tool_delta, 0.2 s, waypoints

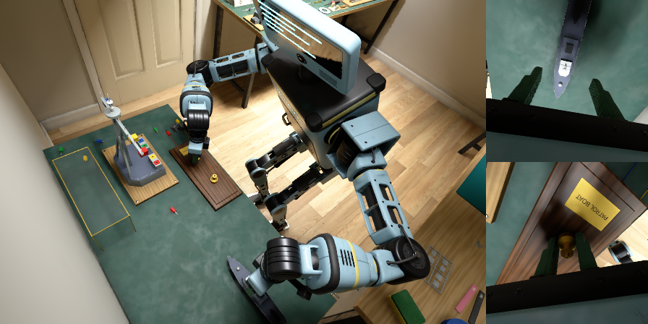R -43 854 633, 0 100 0, 5 0 100, 27. L 176 748 163, 0 100 0, -75 0 -66, 74. Base. Camera 889, 13 80 59, 99 -17 0

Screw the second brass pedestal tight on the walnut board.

R500500500500500500474 L500500500
